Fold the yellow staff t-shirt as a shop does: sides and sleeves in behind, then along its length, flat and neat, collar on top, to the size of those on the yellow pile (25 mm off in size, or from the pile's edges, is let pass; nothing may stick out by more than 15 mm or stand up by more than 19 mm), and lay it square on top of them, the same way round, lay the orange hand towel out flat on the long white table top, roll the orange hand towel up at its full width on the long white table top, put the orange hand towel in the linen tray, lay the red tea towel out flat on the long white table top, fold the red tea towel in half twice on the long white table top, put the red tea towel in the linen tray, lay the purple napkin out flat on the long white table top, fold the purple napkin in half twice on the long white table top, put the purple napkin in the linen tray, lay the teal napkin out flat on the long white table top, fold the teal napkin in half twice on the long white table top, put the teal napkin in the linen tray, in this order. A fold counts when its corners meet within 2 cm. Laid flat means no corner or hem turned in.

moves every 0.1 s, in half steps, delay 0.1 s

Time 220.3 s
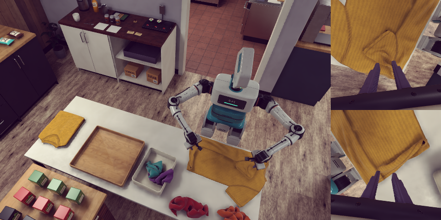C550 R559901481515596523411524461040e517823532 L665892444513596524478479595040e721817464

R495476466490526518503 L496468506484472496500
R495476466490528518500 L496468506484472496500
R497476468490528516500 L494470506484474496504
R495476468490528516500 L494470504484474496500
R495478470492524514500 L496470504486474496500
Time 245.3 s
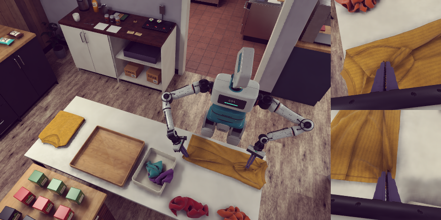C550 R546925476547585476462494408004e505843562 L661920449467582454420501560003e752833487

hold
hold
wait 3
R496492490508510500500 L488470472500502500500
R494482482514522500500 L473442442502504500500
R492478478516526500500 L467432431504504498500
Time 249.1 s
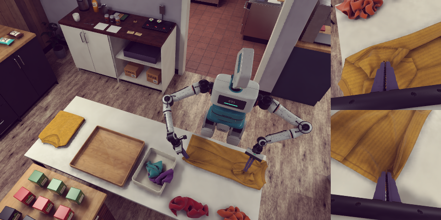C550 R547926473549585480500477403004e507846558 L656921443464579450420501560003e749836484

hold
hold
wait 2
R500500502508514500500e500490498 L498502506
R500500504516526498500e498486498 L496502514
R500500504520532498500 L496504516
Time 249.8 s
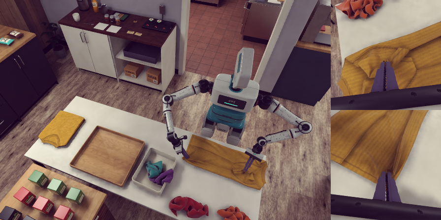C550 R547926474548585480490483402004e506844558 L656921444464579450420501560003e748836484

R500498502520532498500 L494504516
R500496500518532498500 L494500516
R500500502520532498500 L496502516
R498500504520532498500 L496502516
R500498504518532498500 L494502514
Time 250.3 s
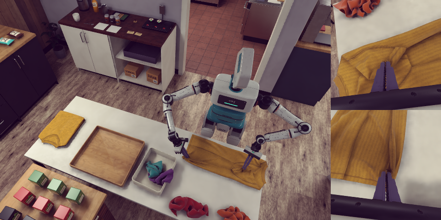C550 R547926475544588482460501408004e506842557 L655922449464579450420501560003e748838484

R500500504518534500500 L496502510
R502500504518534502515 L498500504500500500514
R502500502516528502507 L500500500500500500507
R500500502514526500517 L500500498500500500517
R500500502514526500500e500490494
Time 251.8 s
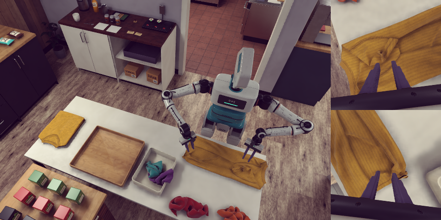C550 R555908484519598489410513458038e505829555 L658905461481594473420501560038e746828480

R526426504510522514503 L502434508524500484503
R526426504512522514500 L502432508524500482500e468460471
R528424504512522514504 L502432508522500482503
R528424506510524516500e527452454 L502432510522500484500
R526430506510522514500e529450456 L502434510522500486500
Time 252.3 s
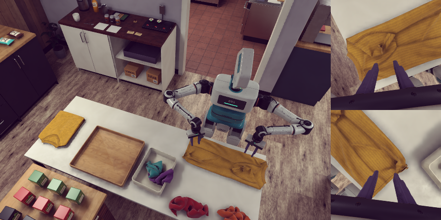C550 R562887485503600496402502479045e510818543 L659886463496600493420501560044e737819473

R516458502506512508500 L502460506514500490500
R504486500 L500488502
R500500502502500500500
hold
hold
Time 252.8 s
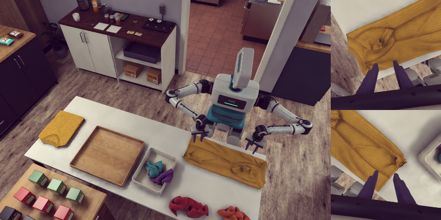C550 R564881485499600500401499485045e513814540 L659881464501600500420501560044e734816471

hold
hold
R492516498496486502503 L494530480500486500500
R484532498492472504500 L485560460500472500500
R480538500492468504500 L481570452500468500500
R480536500492468504495 L483568450498468500504
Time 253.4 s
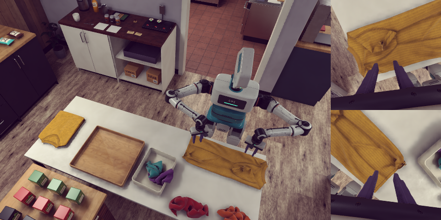C550 R562886485498600496404497472048e511817542 L657889458501600500413501549044e731820469

R482538500492468504500 L485566452498468502500
R484536498492470504494 L485566452498468502500
R484536498492470504504 L483568450498468500500
R482536498492468504490 L481568450498468500503e464522483
R482538500492468504500e488512524 L481566452498468502497
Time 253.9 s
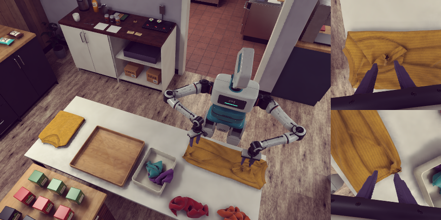C550 R557896485496599488417490445048e508822548 L652908444501600500402501521048e722827464

R484534500490468506500 L483562458498470502500
R486526504488470508504 L490548474498482500500
R488522508486472510500 L494532490
R490518510484472510500 L496522498
R492518512484472512500 L498524500500500502500
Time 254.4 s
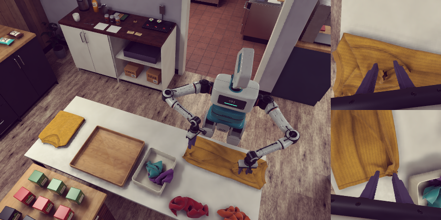C550 R553904486494597476438477425038e505825555 L649921437501600500400501504045e716832462

R492520512484470512500 L498526498
R494518510484472510500 L498522500
R498514508488478510500 L500514516
R500512504492482508500 L503504532
R500512502494484508500 L503500540
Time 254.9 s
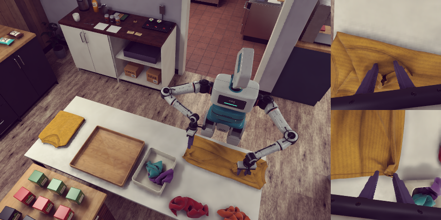C550 R551909488492592461461461417041e503828563 L649926439501600500400501504045e717835463

R500512504496484508500 L503500540
R500512504496484508500 L503500540
R500510502494486508500 L503502540
R500510504494486508500 L503502542
R500510504496486508500 L503500540
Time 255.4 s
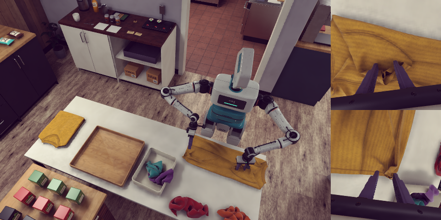C550 R551912489491589455477455414041e502830565 L650927450501600500400501504045e720835464

R500506502 L503500540e506496502
R500502500498498502500e500496498 L501502540
L501502540
L501502542
L501502540
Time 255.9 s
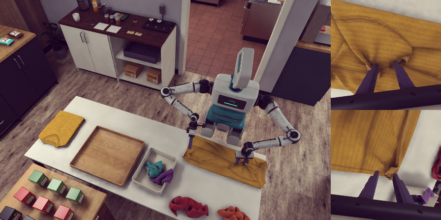C550 R551913489490588453483452414041e502830565 L650927462501600500400501504045e722835464

L503498538
L507474534
L508450528
L508438526
L506436524500500500494
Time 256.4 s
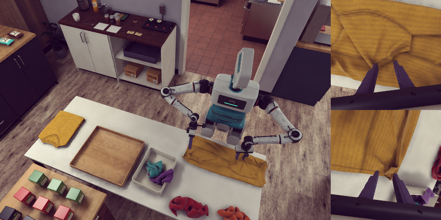C550 R551913489490588453483452414041e502830565 L652920471500600499400500504045e725832466

L486434508500506500500e490468494
L466432493502512498487e468462483
L454432487502516498500
L454434487500516500480
L454434485500516500500
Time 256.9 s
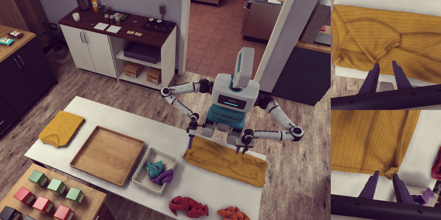C550 R551913489490588453483452414041e502829565 L645901471501600500401501513025e718823462

L456438487500514500500
L472462492500508500500
L490488498
hold
hold
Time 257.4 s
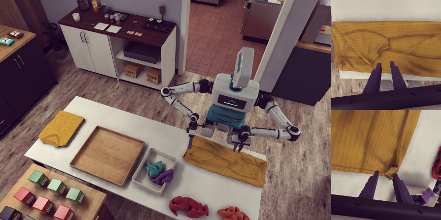C550 R551913489490588453483452414041e502829565 L637890469501600499402501521025e712819461

hold
hold
R494512490
R490522482
R490526478
R492526478
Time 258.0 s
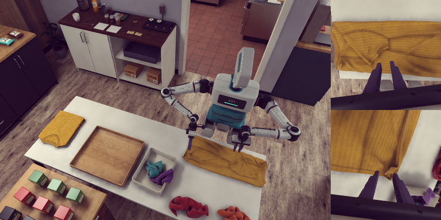C550 R550916487490588453483452414041e503831563 L637891469501600499402501521025e713820461

R492528480
R494530482
R496530482
R498528482
R498516490
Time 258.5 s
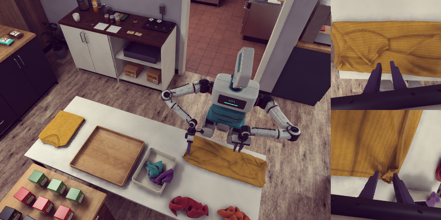C550 R548924481490588453483452414041e504834558 L637891469501600499402501521025e713820461

hold
hold
R500500500500500500486
hold
hold
hold
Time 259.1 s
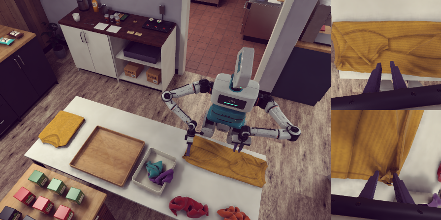C550 R548925480490588453483452414041e504835558 L637891469501600499402501521025e713820461

hold
hold
R500500500500500500490
R500500500500500500490
R500500500500500500496
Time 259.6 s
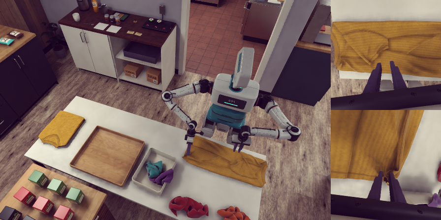C550 R548925480490588453483452414017e504835558 L637891469501600499402501521025e713820461

hold
hold
hold
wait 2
R500500500500500500493
R500500500500500500493
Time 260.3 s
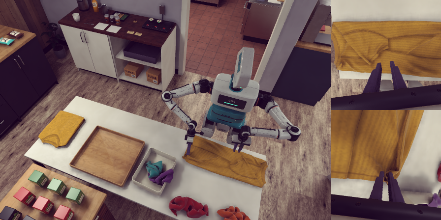C550 R548925480490588453483452414005e504835558 L637891469501600499402501521025e713820461

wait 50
R500498502
R500488512498504500500
R502476522496508500500
R502472526496512500500
R504476526496512502500
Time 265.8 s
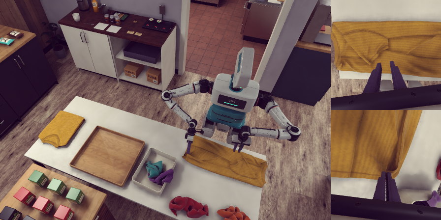C550 R548922484488587452479451415004e504834562 L637891469501600499402501521025e713820461

R506490526494506502500
R510504526492502502500
R510512528492500502500
R508512524492500502500
R506508516
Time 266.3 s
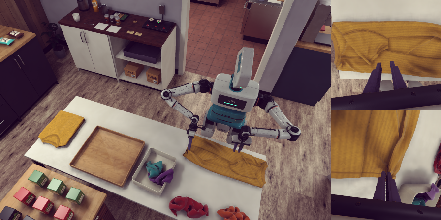C550 R550921491485584447476445420004e503837566 L637891469501600499402501521025e713820461

hold
hold
hold
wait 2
L516516496500488500505
L534530493500476500500
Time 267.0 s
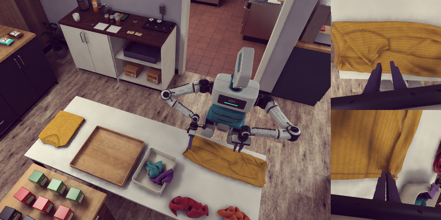C550 R551922492484583446477444420004e503838566 L637891469501600499402501520025e714820461

L542536493500470500500
L540536495500470500507
L538536495500470500500
L538536493500470500500e536510517
L540534493500472500500e534508517
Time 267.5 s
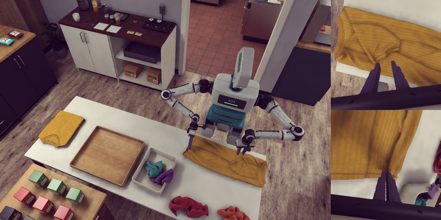C550 R551922492484583446477444420004e503838566 L648901467501600500400501491032e725825465

Re500496496 L540534493500472500504
L540536493500470500500
L538536493500470500500
L538536493500470500500
L536532493500472500500
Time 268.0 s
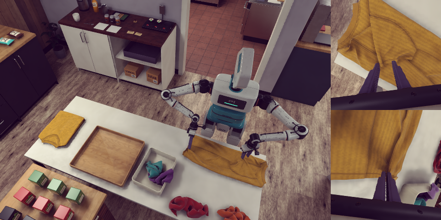C550 R551922492484583446477444421004e503837566 L659911465500600500407500464036e734828471

L524520496500484500500
L508508500500496498505
hold
hold
hold
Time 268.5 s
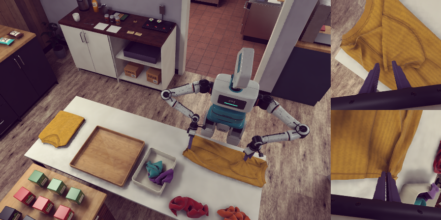C550 R551922492484583446477444420004e503837566 L663915464501600500411501455036e736829472

L500498500500500500505
L500498500500500500497
hold
hold
L500522500
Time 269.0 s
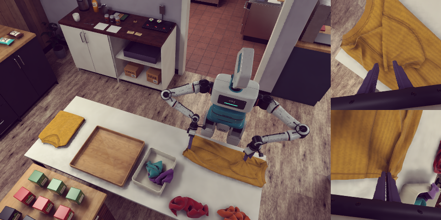C550 R551922492484583446477444420004e503837566 L663914464501600500411501455038e736829472

L502542502500500502503
L502548504
L502546502
L502538502
L502528500
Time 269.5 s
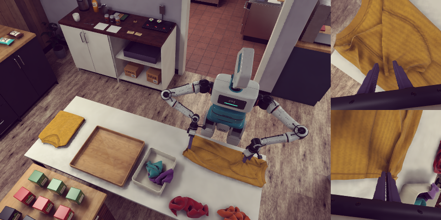C550 R551922492484583446477444420004e503837566 L664925465501600500411501455041e735834472

L500514500
hold
hold
L500500500500500500491
hold
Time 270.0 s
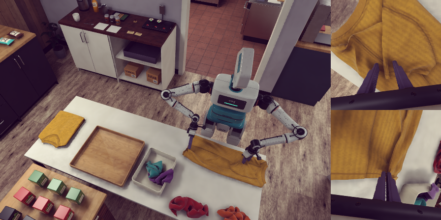C550 R551922492484583446477444420004e503837566 L664928465500600500411501455041e735835472

hold
hold
L500500500500500500494
hold
L500500500500500500494
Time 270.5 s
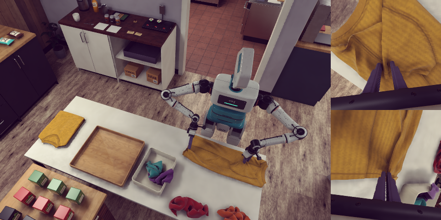C550 R551922492484583446477444420004e503837566 L664928465500600500411501455026e735835472

hold
L500500500500500498493
hold
hold
hold
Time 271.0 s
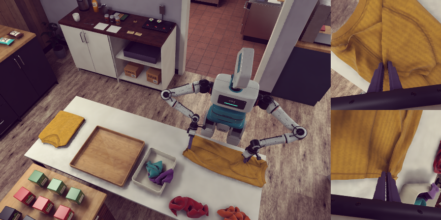C550 R551922492484583446477444420004e503837566 L664928465501600500411501455013e734835471

L500500500500500502494
hold
L500500500500500500503
hold
hold
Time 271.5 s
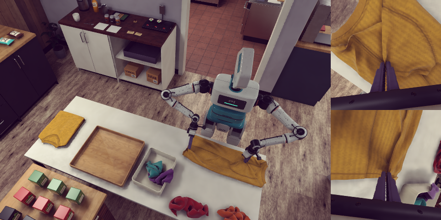C550 R551922492484583446477444420004e503837566 L664928465501600500411501455007e735835472

L500500500500500500495
hold
hold
hold
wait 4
R494490488508500498500 L496470484496500500500
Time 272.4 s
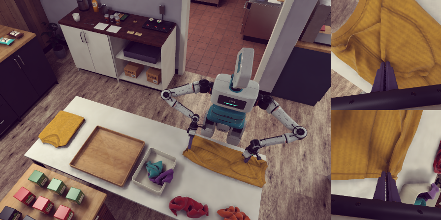C550 R551922492484583446477444420004e503837566 L663928465501600500411501455002e735835472

R488482478518500496500 L489438468494500502500e502470498
R488476474522500494500 L487426460494500502500e504464498
R488478474522500494500 L487430460494500502500e500472498
R488480470522500494500 L485440456494500502500e494476494
R488484470522500494500 L483450452
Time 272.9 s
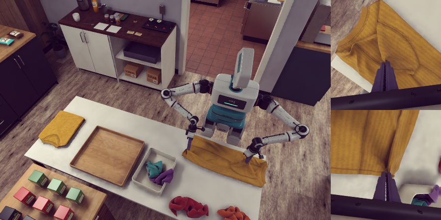C550 R548917486488591461474459412004e504830559 L661911456499600495411497455002e735827471

R487486468520502494500 L481454450496500502500
R485486468520502494500 L481456450494500502500
R486486470520502496500 L483456450494500502500
R488488470520502496500e515484456 L483458450496500502500
R488492470520502494500e519488454 L481468446496500502500
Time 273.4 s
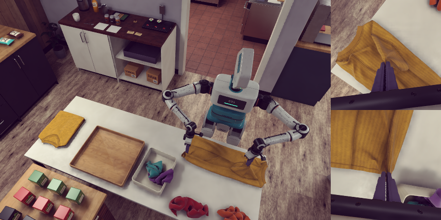C550 R544913478493598480471479407004e507826548 L656899442497600491411493455002e730823468

R486498470520504494500e521496454 L479480446494500502500
R486504470522504494500e525502452 L479486444494500502500
R485502468522504494500 L481484442494500502500
R485500468520502494500 L479484442494500502500
R485502468520502494500 L479488442494500502500
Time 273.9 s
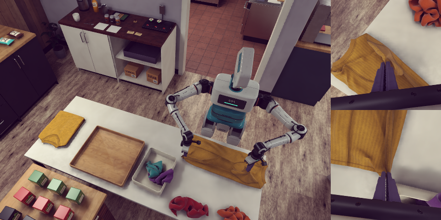C550 R540913469500600501468501405004e515826535 L650893427495599487411490455002e723821464

R488510470520504494500 L481500446
R490516472518504494500 L483512448494500502500
R488520474516504494500 L481516450
R488520474516504496500 L481516452494500502500
R490516478514502498500 L485514460
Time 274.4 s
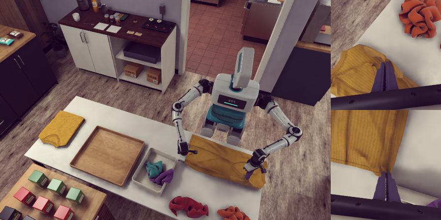C550 R537916462508598519466520408004e529833520 L645895413494598484411487456002e714823461

R492512482510502498500 L490510470496500502500
R490510484508502498500 L492506474496500502500
R494508488508502498500 L494506478496500500500
R498504494 L496506486
hold
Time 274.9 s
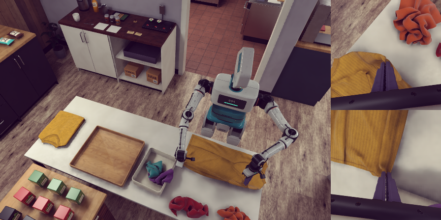C550 R536919458512595528465531411004e547839509 L642897405493598481411486456002e710825460

hold
hold
hold
hold
hold
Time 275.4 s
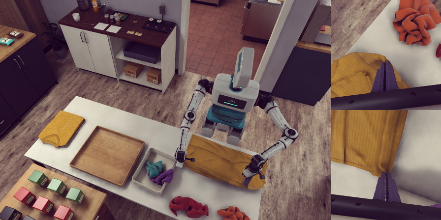C550 R535919458511595528465530411004e546838510 L642897405494598481411485456002e710825460

hold
R500502498 L500500498
R496506488494500502500 L496508488498500502500
R494510480486500506500 L490516478496500502500
R490510474482500506500 L490518472494500502500
R490510474482500506500 L488516470492500502500
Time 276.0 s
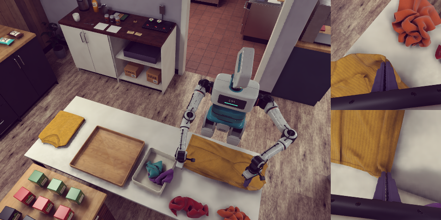C550 R534920455508597522464523409004e541837512 L641900402493597479411484456002e707827459

R492510474482500506500 L492518470492500502500e486502496
R492510476484500504500e474492514 L490516474494500504500
R494506486490500502500 L494506484
L498502494
R500500500
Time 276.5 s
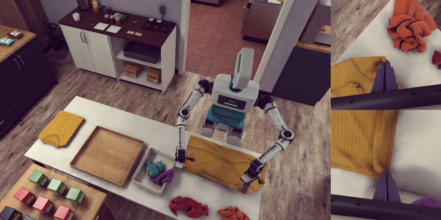C550 R532923449504600509464510407004e535836515 L639903396490596475412480457002e705828459

hold
hold
hold
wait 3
R504494510492500504500 L508490520502500498500
R508488520484498506500 L515482538506500498500
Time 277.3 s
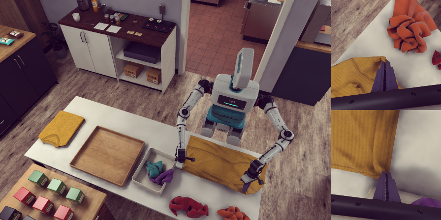C550 R532923450503600508464509407004e532834517 L639903396491596475412480457002e706827459

R508484528480498506500 L519474548508500498500
R512484530480498508500 L521474552508500496500
R515486532480498508500 L525480560508500496500
R517488536480498506500 L529484568508500498500
R517490538480496506500 L531486571508500498500
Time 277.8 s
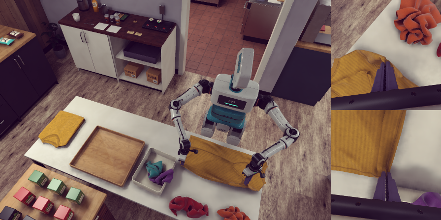C550 R535919457495599489466488407004e516827533 L645897411493598481411485456002e717824462

R517490538480496506500 L533488571508500496500
R517496536480498506500 L531502569508500498500e540496517
R515502536478498506500 L529520568e540500519
R515506534480496506500 L529530566
R515506534480498506500 L527532566
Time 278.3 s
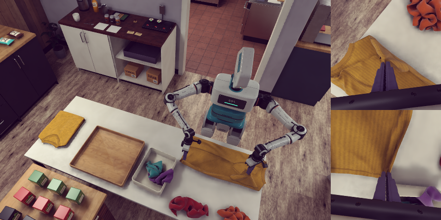C550 R540917467489594469470467411004e508825547 L654898430495599485411489456002e729824467

R512508530480498506500 L525536558498500500500
R512512526480498506500 L523544550496500500500
R510516524482500506500 L521548544496500502500
R508516524482500506500 L519550540496500502500
R508516520482500506500 L515546534494500502500
